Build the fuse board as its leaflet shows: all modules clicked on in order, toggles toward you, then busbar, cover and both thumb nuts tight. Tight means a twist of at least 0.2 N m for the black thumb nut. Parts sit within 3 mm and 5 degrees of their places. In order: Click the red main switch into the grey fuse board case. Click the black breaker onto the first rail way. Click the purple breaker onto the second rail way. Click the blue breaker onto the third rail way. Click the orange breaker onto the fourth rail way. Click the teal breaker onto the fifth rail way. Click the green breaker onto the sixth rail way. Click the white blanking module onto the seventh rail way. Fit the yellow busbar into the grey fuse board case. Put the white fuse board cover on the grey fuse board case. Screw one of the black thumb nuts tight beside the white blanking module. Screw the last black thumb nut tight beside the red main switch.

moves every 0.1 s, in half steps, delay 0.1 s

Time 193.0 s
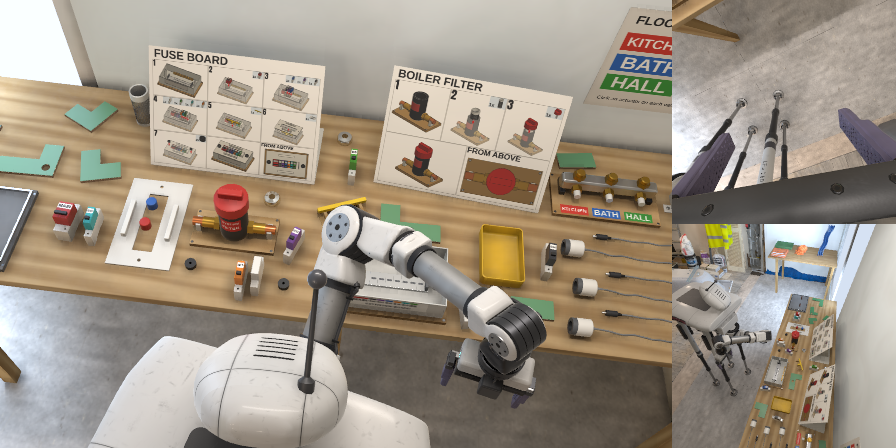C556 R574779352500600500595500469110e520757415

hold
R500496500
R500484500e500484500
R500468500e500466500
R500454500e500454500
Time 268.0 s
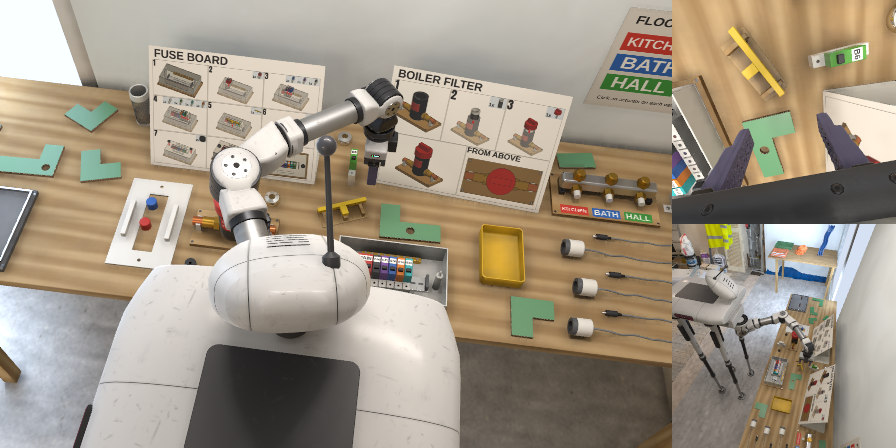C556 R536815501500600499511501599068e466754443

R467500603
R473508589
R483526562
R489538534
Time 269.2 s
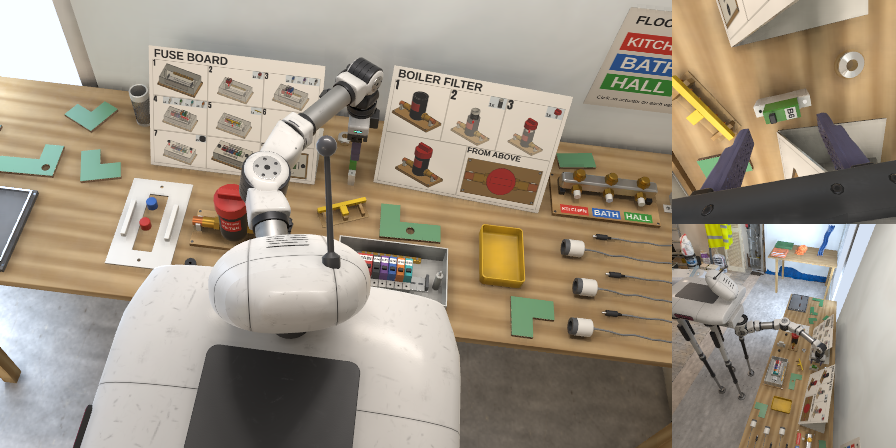C556 R529825523499600500510500599068e479762448

R500554496
R501548498
R500538500500498500460
R500524500500498500460
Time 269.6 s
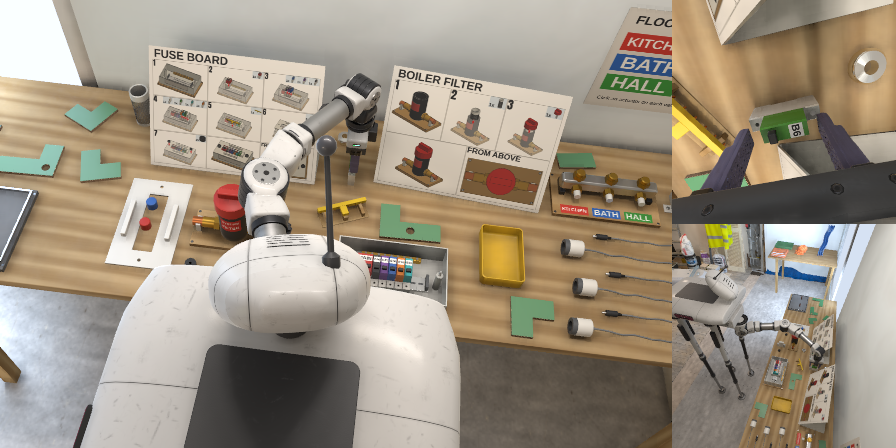C556 R529835522500600500510500599068e478767448

R500512500500500500460
R500504500
hold
R500500500500500500460
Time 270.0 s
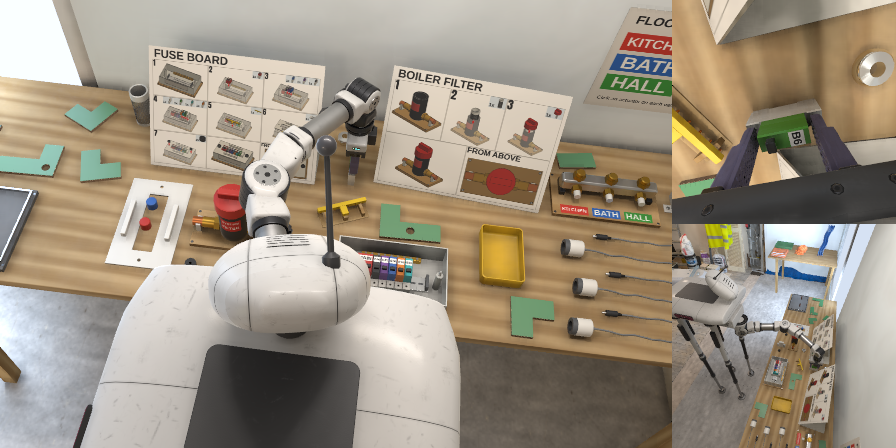C556 R529838523499600500510500600048e479769448

R500500500500500500460
R500500500500500500490
R500500500500500500490
R500500500500500500490
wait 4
R500476500
R501450498
R500418500
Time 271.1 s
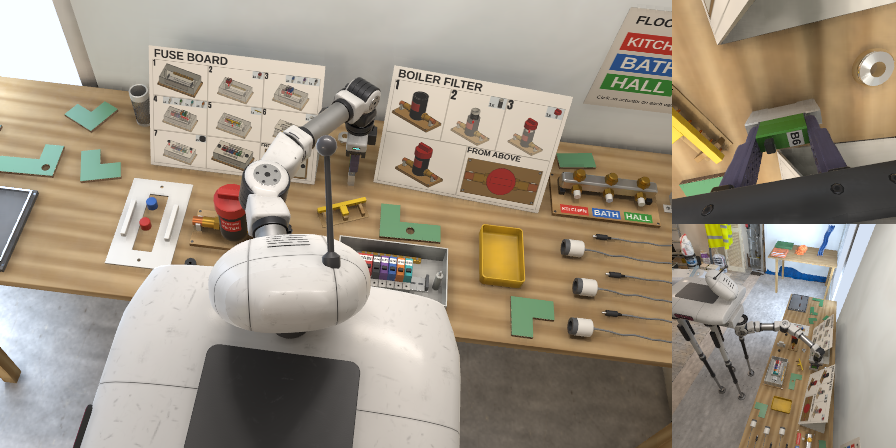C556 R529837522499600500510500600044e479768448

R501398498
R505388489
R512396473
R524428441
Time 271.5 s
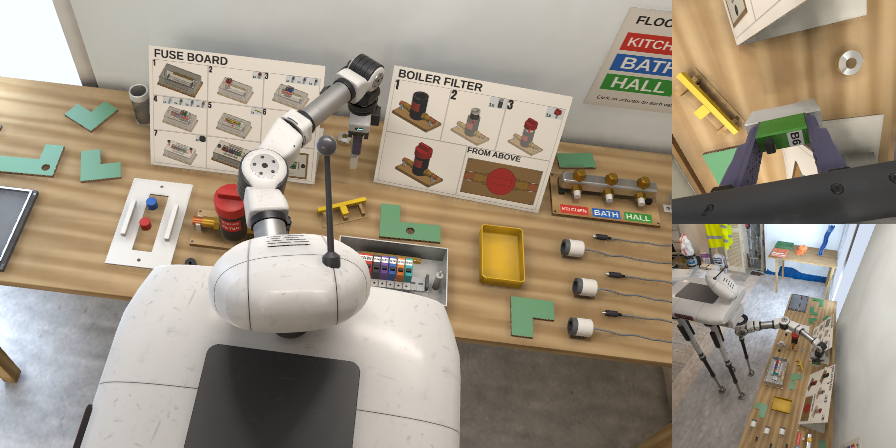C556 R529817522500600500510500600044e478758447

R537462412
R545490395
R546498393498502499500
R544500393
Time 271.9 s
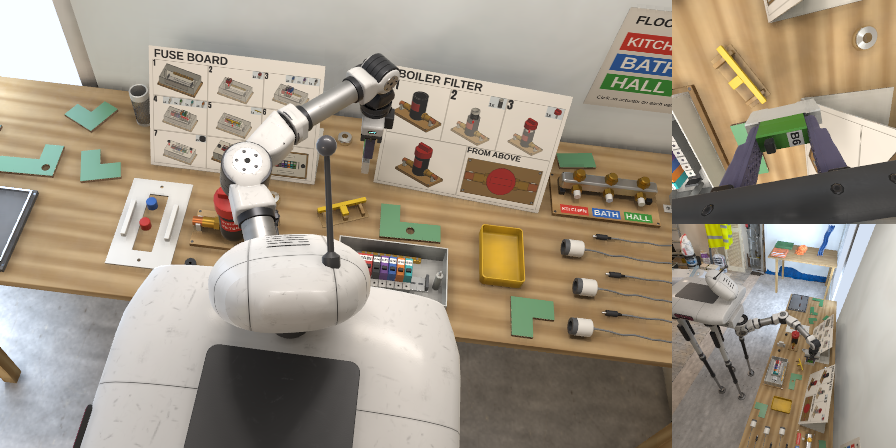C556 R536807506499600501510500600044e470751444

R542498392
R544498393
R546498392
R546502393
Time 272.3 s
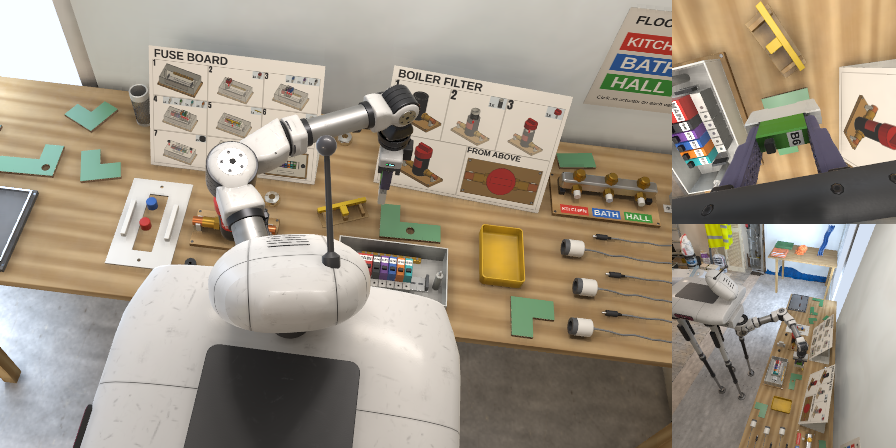C556 R544807483499600500511500599044e465747441

R546502393
R546500393
R546500393
R543500394500502500500
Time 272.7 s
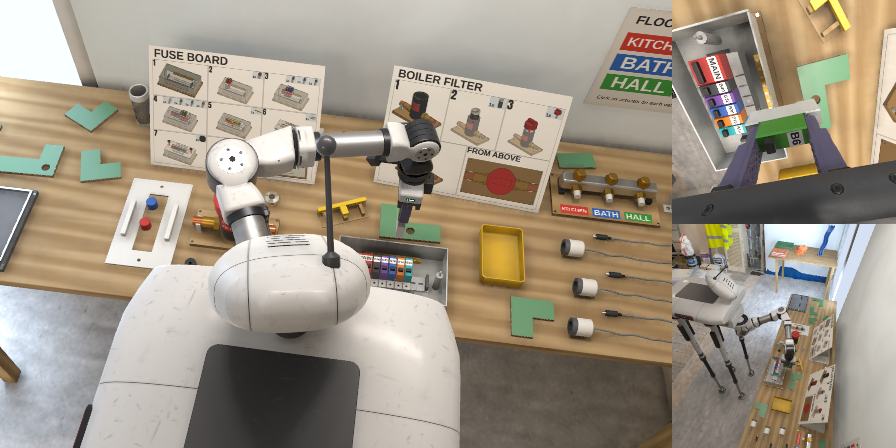C556 R554807461499600500511500599044e466744440

R540504402
R530520428
R519538458
R510540483
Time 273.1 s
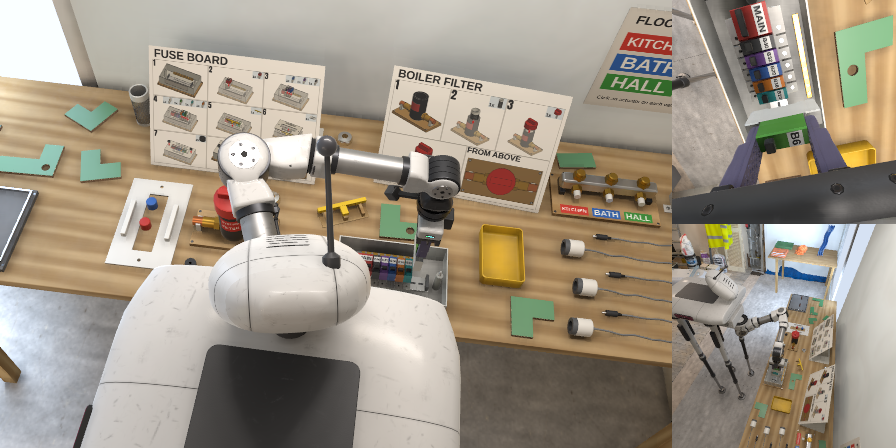C556 R562808442499600501512499599044e472741441

R502530495
R501516498
hold
hold
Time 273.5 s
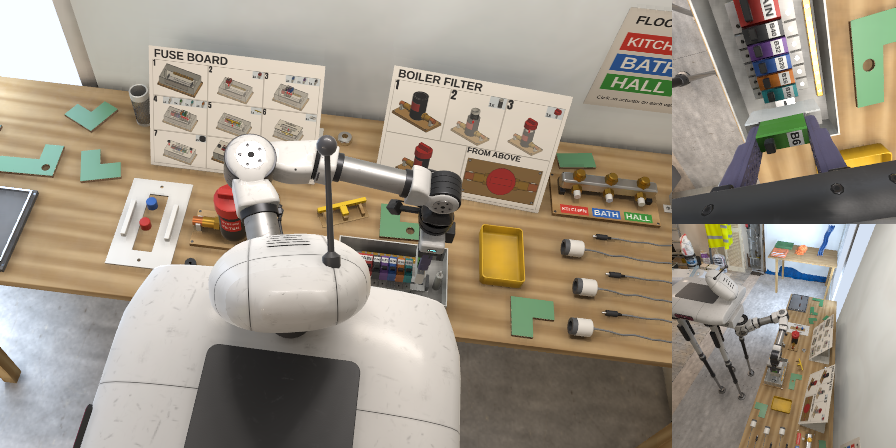C556 R563815440499600500512500599044e473744443

hold
R497516501
R497534503499500497500
R499548502
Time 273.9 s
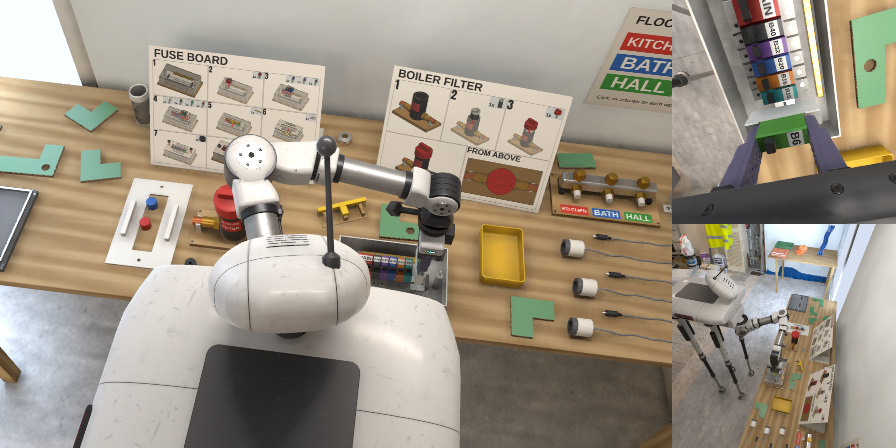C556 R563817440500600500512500599044e473745443

R499550502
R497548501
R496542500e499530506
R497534501e502524505
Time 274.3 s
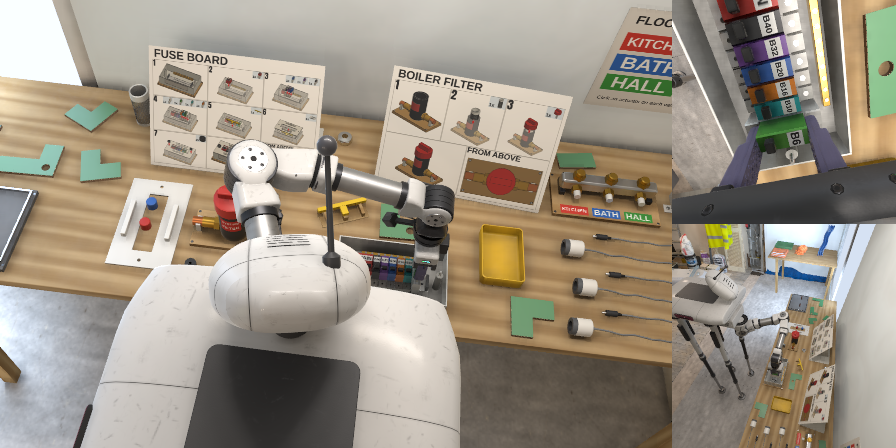C556 R562828440501600500512500599044e473750444

R497528501
R497524501
R498520499
R500518500
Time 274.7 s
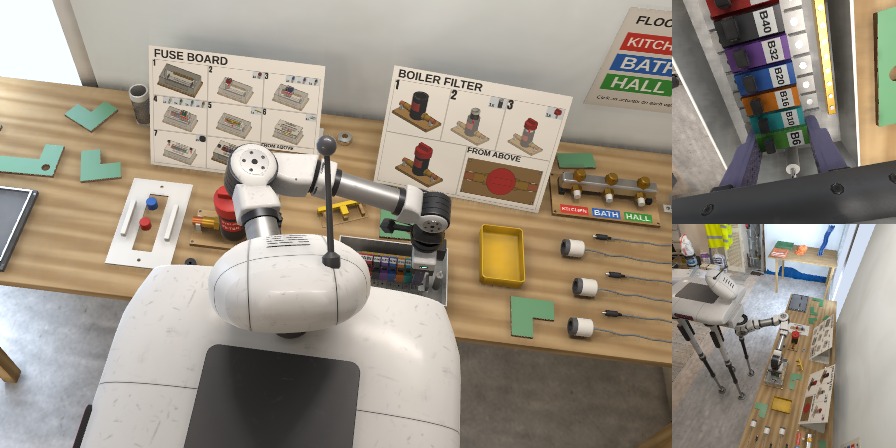C556 R562832440501600499511500599044e473754445

R499518502
R500506500
R498498499
R498496499
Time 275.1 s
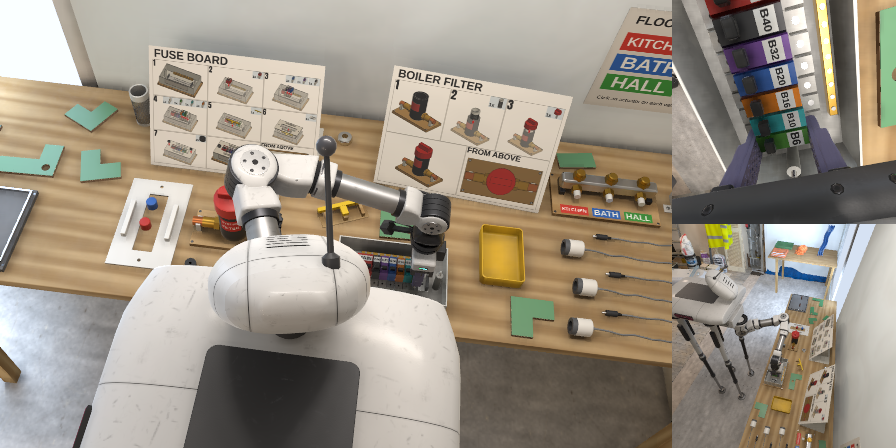C556 R562833440501600500511500599044e473754445

hold
hold
R500496500499500502518
hold
hold
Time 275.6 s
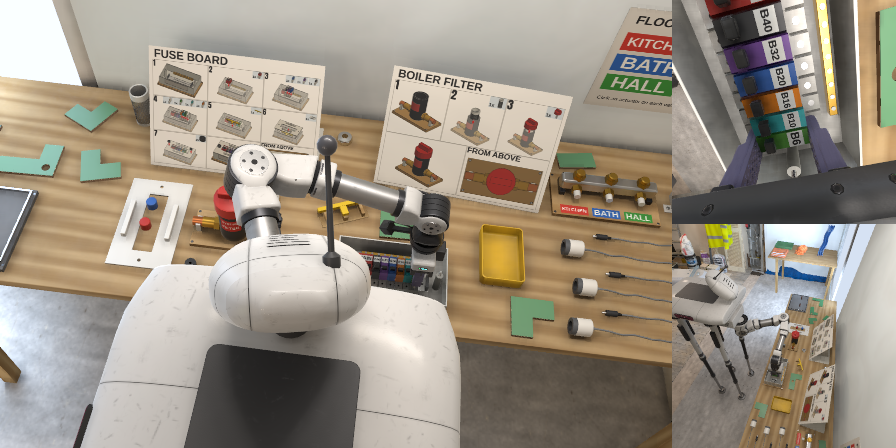C556 R562833440501600500511500599044e473754445

hold
hold
hold
R500490500
R499474502
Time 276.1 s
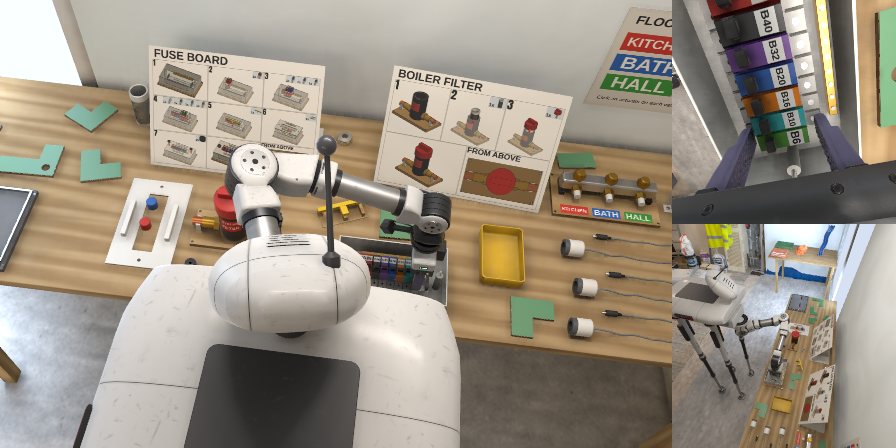C556 R562833440500600499511501599062e473754445

R497450503
R490430502
R478422505500500500506
R456428511
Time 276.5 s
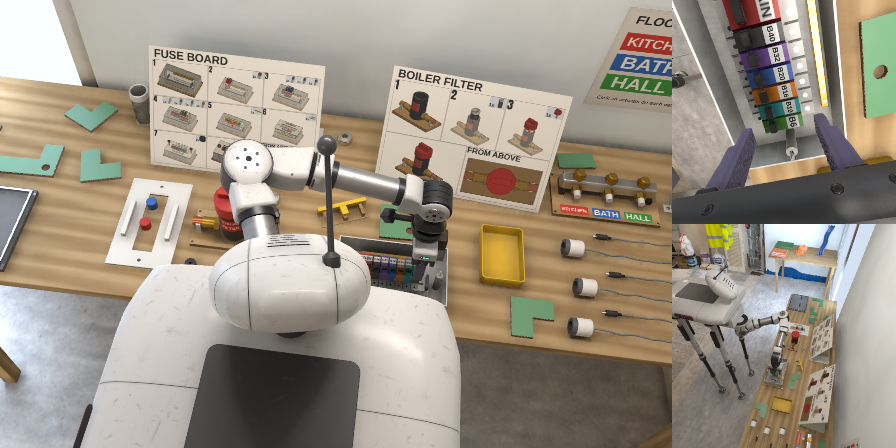C556 R560821440500600500511500599062e471749444

R434442514
R418460516
R413474518
R416482515
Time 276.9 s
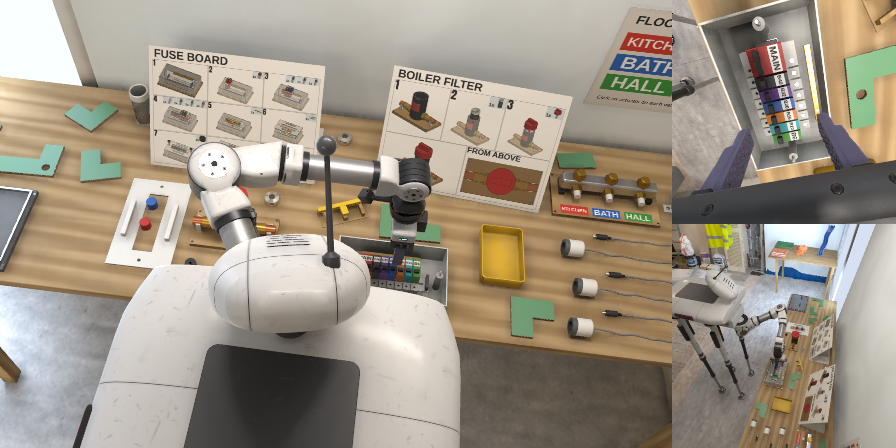C556 R546810443501600500511500599068e458743437

R431484513
R451488511
R473492507
R489498504
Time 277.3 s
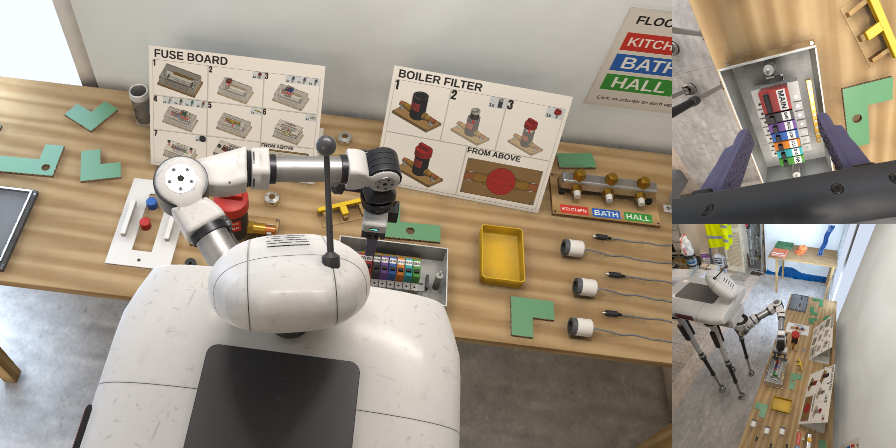C556 R533807446501600500512500599068e445743428

R497500501502502501500
hold
R500500500500500500500
B500502500
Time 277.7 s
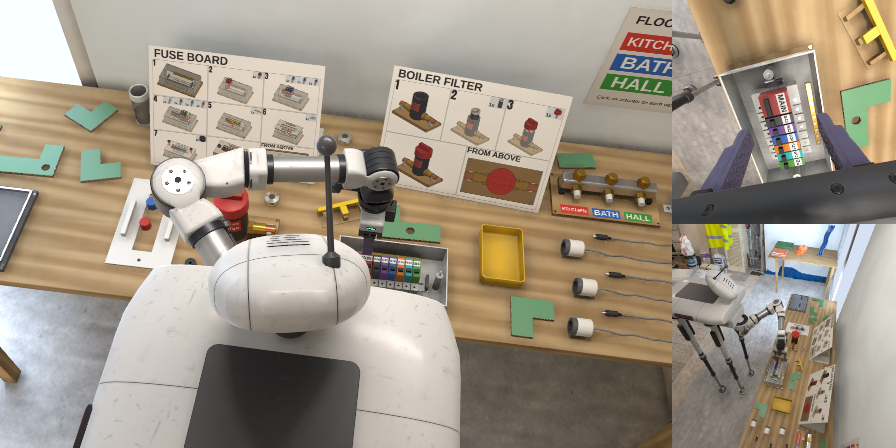C556 R533807446500600500512500599068e444743427

B499506500
B498512500
B496518500
B495524500
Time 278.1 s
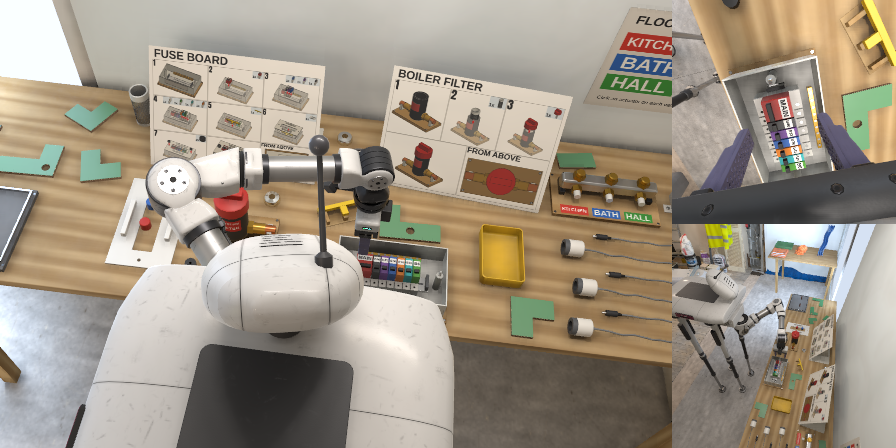C556 R530807446500600500512500599068e442743427

B494530500
B494534500
B493538500
B493540500
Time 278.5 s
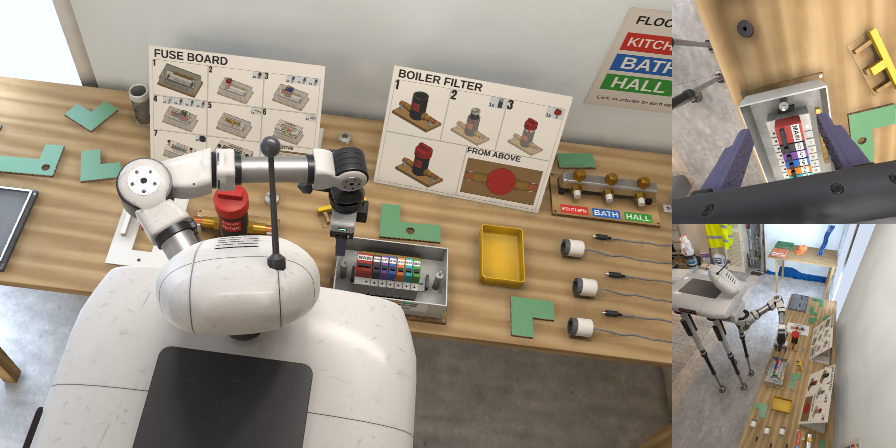C556 R517807445500600500512500599068e430743426

B492542499
B492543499
B492543500
B492542500
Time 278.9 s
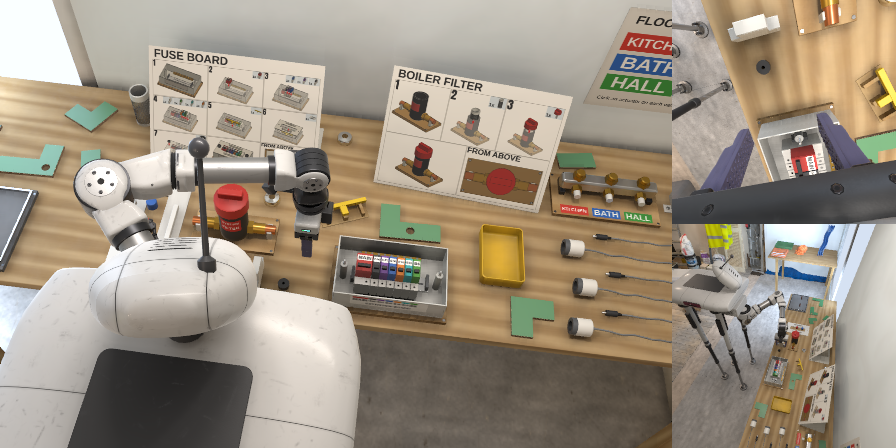C556 R499807444500600500512500599068e413743425

B493540500
B493537500
B494533500
B495528500
